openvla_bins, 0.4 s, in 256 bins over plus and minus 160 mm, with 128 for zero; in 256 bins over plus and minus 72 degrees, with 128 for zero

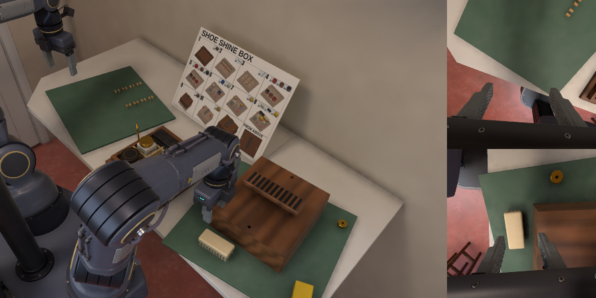R -23 149 954, -6 70 71, 56 -57 60, 47. L -502 -255 1209, -6 70 71, 89 35 -28, 80. Base. Camera 1825, 5 -70 -71

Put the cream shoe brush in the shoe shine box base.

136 154 131 128 127 127 109 128 128 128 128 128 128 186 128 128 128
